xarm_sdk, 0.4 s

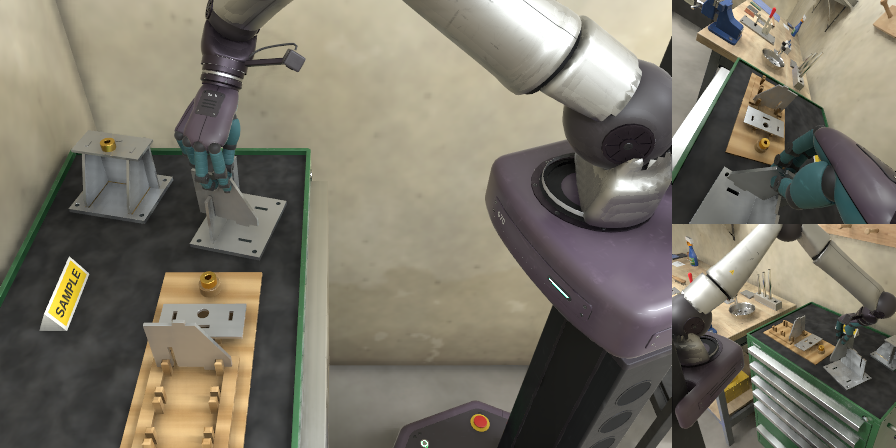R 445 -321 132, 4 4 -100, 62 78 6, 0, tips 19 42 124, 26 55 126, 5 56 124, -10 43 56, -22 42 51. Base. Camera 540 406 720, -26 -68 -69, -94 35 0
arm.set_servo_cartesian([445.3, -320.5, 132.0, 176.5, 0.3, 141.3])
arm.set_gripper_position(0)
arm.move_thumb(18.5, 41.8, 123.9)
arm.move_index(26.4, 55.1, 125.7)
arm.move_middle(5.4, 55.6, 123.8)
arm.move_ring(-10.5, 43.2, 55.6)
arm.move_little(-22.1, 42.1, 50.6)
base.move(0.0, 0.0, 0.0)

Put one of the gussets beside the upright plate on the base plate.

arm.set_servo_cartesian([443.5, -323.7, 132.3, 171.5, 0.1, 140.2])
arm.move_thumb(23.7, 78.2, 102.6)
arm.move_index(19.2, 35.8, 116.5)
arm.move_middle(5.2, 42.2, 116.0)
arm.move_ring(-10.7, 43.5, 55.4)
arm.move_little(-21.5, 41.6, 50.9)
base.move(-0.1, 0.0, 0.0)
